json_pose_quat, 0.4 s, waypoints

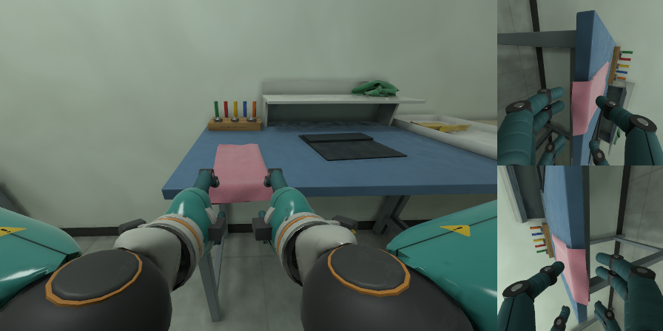R 447 -39 853, 90 11 -41, -42 -1 -91, 46, tips 0 -32 145, 12 31 147, -12 31 147. L 443 65 855, 91 -5 -42, 42 1 91, 46, tips 0 32 146, 12 -31 147, -12 -31 147. Base. Head 0 28. Camera 199 0 1063, 88 0 -48, 0 -100 0
{"right": {"position": [0.447, -0.039, 0.853], "rotation": [0.412, -0.619, 0.570, -0.351], "gripper": 0.046, "thumb": [0.000, -0.032, 0.145], "index": [0.012, 0.031, 0.147], "middle": [-0.012, 0.031, 0.147]}, "left": {"position": [0.443, 0.065, 0.855], "rotation": [0.400, 0.602, 0.588, 0.363], "gripper": 0.046, "thumb": [0.000, 0.032, 0.146], "index": [0.012, -0.031, 0.147], "middle": [-0.012, -0.031, 0.147]}, "base": [0.000, 0.000, 0.000], "head": [0.000, 0.497]}

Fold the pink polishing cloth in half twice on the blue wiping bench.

{"right": {"position": [0.450, -0.032, 0.842], "rotation": [0.411, -0.614, 0.570, -0.358], "index": [0.012, 0.031, 0.146]}, "left": {"position": [0.447, 0.059, 0.844], "rotation": [0.401, 0.596, 0.589, 0.370]}}
